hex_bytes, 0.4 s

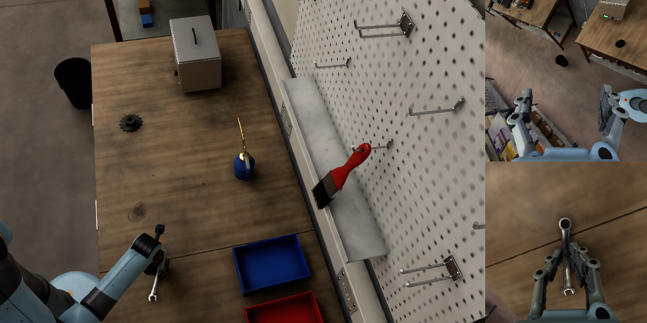R -226 1334 431, 2 100 8, 99 -1 -11, 13. L -949 529 841, 12 77 63, 64 42 -64, 104. Camera 1344, 3 84 54, 100 -4 0

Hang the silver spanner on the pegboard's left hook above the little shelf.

8287FE65B800800800FFF800800800800800800000
